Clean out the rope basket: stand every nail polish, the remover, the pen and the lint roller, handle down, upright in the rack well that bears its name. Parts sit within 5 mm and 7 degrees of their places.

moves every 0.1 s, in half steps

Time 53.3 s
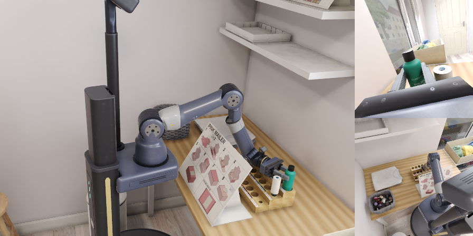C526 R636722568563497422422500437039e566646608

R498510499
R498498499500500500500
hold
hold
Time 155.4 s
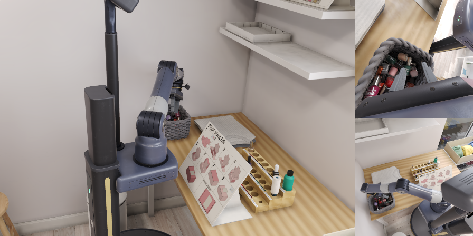C526 R506722723496583445462448424044e495643677

R469502509504470520500
R469502507504468520500
R471504506503470518500
R471508506503472518500
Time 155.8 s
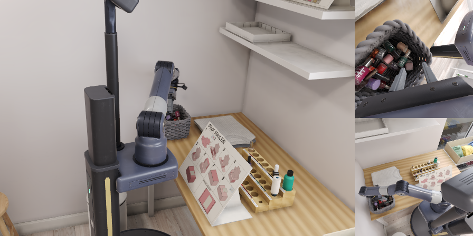C526 R500723725497584446488446417044e492644678

R476518505502476514500
R486526502501484510500
R492532500502492506500
R498534499
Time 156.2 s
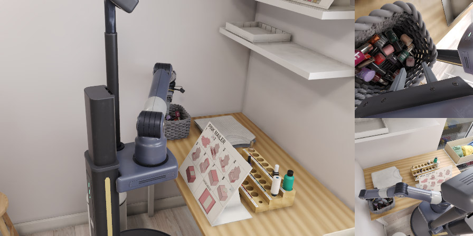C526 R496729726497584446504446416044e490647679

R499528498
R499516498
R499506498
hold
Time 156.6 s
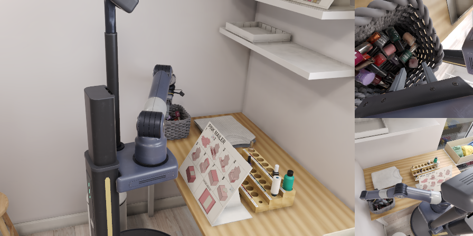C526 R496733726497584446504446416044e490649680

hold
hold
R499502496502502499500
R498504494502502499503
R500506492504504499500
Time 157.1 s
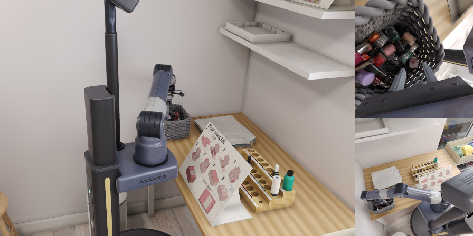C526 R496734726497585447503447415047e490648680

R498508492506506498500
R498506492506506498496
R498506492506504498500
R498508492506504498496
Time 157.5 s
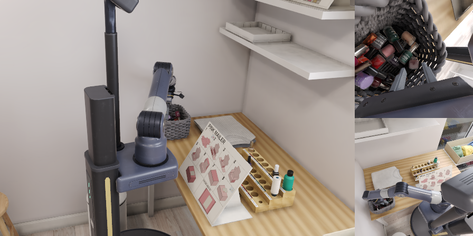C526 R495736724496587451499451413039e490645679

R498508492506506498500
R498508494506506500500
R498508494504504501500
R498508492504504499500
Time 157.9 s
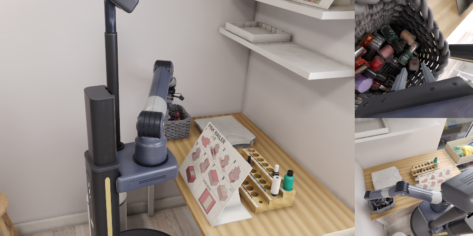C526 R495738723494589454495454411039e490642678

R500508492504504499500
R500508492504504499503
R500508492
R498508494502502499497
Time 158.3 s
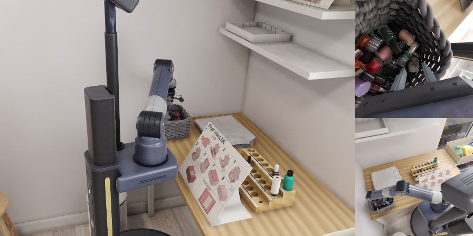C526 R495740722494590456493456410042e491641677

R500510494
R500510492
R500508494
R498506494
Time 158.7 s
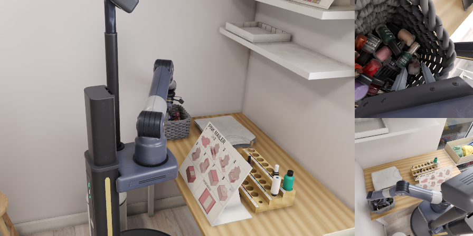C526 R495742721493590457492456410039e491641677

R498504494
R501502496
hold
hold
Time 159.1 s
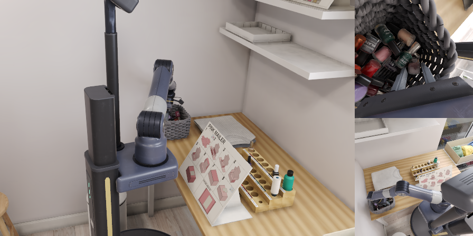C526 R495743721493590457492456410039e491641677

hold
R499500496500500500495
hold
R499498498500500500495
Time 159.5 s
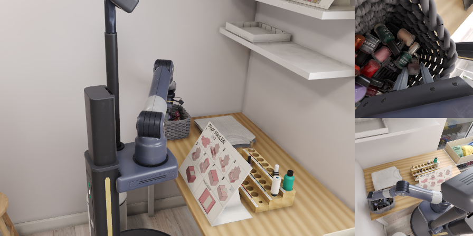C526 R495743721493590457492456410032e491641677

hold
R499498498500500500495
hold
R501498498500500500495
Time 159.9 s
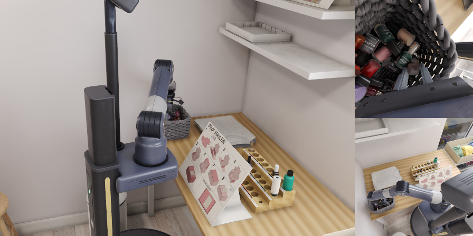C526 R494743721493590457492456410032e491641677

hold
hold
R499496498
R500492500
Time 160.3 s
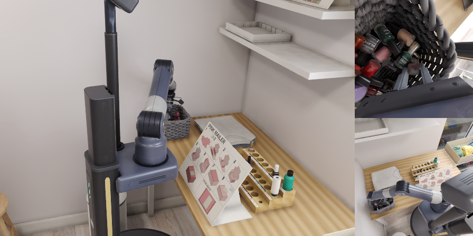C526 R495743721493590457492456410032e491641677

R501484502
R502478501
R503464503
R504452507
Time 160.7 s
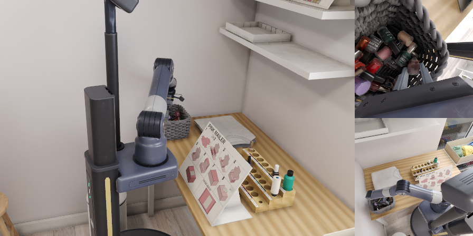C526 R495737722493590457492456410032e491639676

R504440507
R505434505
R508428500501498504500
R512426492502498508500
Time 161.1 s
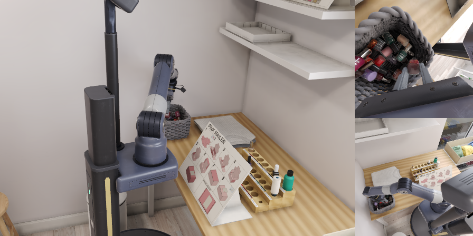C526 R497722723492590457494457410032e491633673

R515420479503498512500
R516416468504496515500
R515414458507496519500
R515414452509496523500
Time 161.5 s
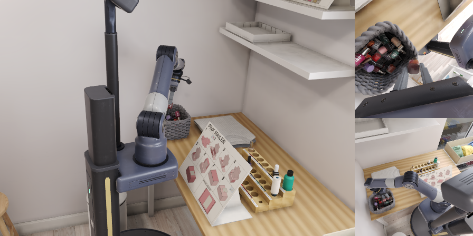C526 R500704716482590461501461408032e495620663

R514414446510496522500
R510418441510494522500
R508432440510494522500
R508446441512496521500
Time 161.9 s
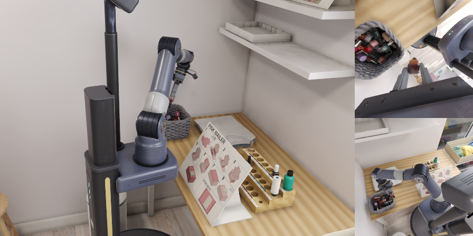C526 R503688703468589468511470405032e497606648

R505462445512496521500
R505478451512496520500
R505496459510498520500
R507512465510498520500
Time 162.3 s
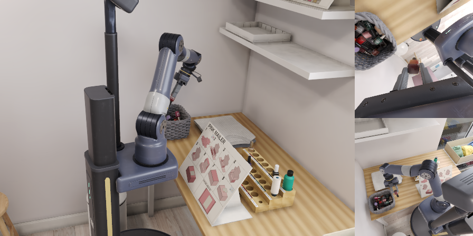C526 R504685694455586475517481403032e499599638

R507528473510500520500
R508540477509502518500
R512554482509504518500
R512568484507506517500
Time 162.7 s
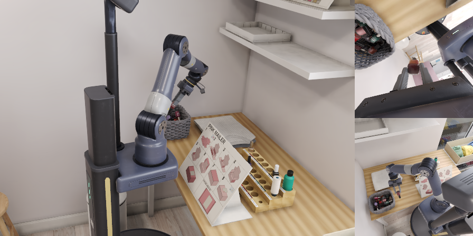C526 R506695689442580482517490402032e505601638

R513582486507508517500
R513590486507510517500
R513594482506512515500
R510594478506512513500
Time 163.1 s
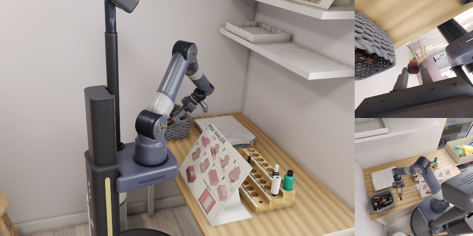C526 R508716686432572491510496401032e515609644

R507594475505512511500
R504590472503512510500
R503578474502510508500
R501568481504508505500
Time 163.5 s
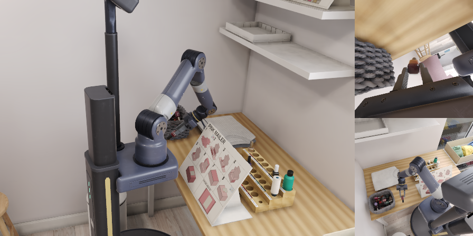C526 R509735681426567498502499400032e526620649

R499550490
R501536496
R501522498
R499512498
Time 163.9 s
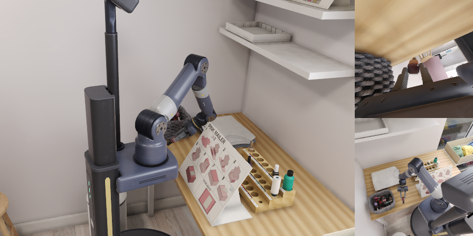C526 R509742681426567499501500400032e529627652

R499504498
hold
hold
R499498498500500500509
R499500498
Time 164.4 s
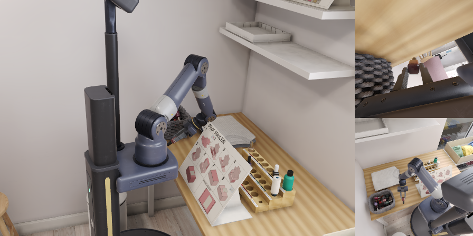C526 R509743681426567499501500400032e530627653

R499502498
R501504498
R501508498
R499510496
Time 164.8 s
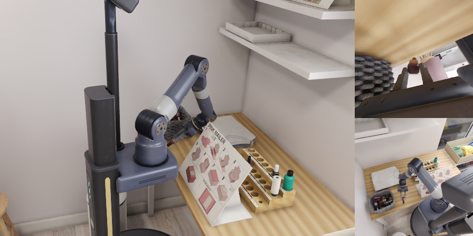C526 R510744681426567499501500400032e530628653

R499510496
R499508498
R501508498
R501508498
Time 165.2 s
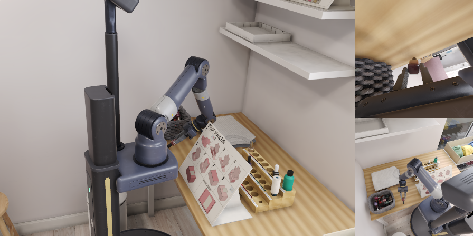C526 R510746680426567499501500400032e531630654

R503508497
R506508498
R506506498
R508506498
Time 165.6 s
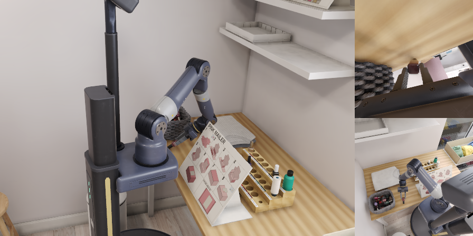C526 R511748680426567499501500400032e532632654

R508506498
R506506498
R506508498
R506508498
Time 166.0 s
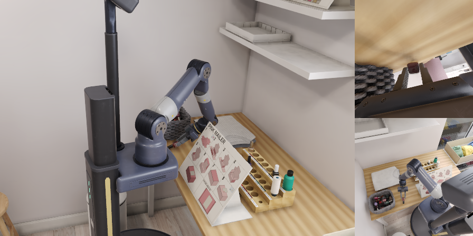C526 R512750681426567499501500400031e533634655

R506508498500500500497
R506508498500500500509
R498496499500500500497
hold
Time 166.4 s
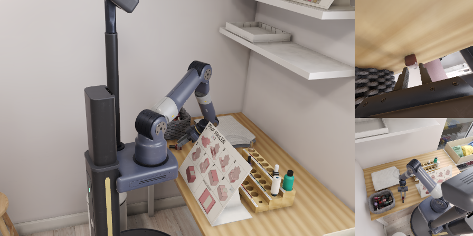C526 R513751681426567499501500400025e534635655

R497496497500500500497
hold
R499498498502500499497
hold
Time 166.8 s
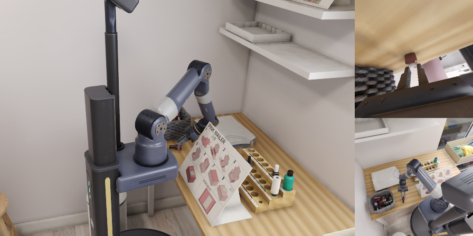C526 R513751680426567499501500400019e534634655

R499498498500500500505
R501494498
R501486498500500500508
R504476499
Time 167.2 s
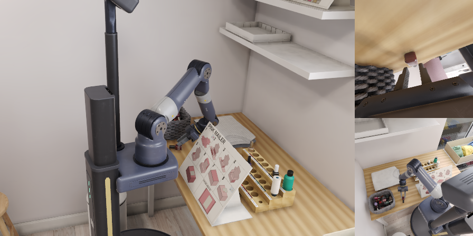C526 R513750680426567499501500400031e534633654

R504472499499500498508
R503470497501500496500
R501472498501500489500
R497480497499500482500
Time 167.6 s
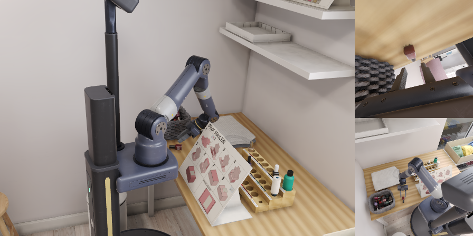C526 R514744681429570499501500400039e531627652

R493490498499500475500
R491498498501500468500
R491502498500500465500
R489502499500500463500
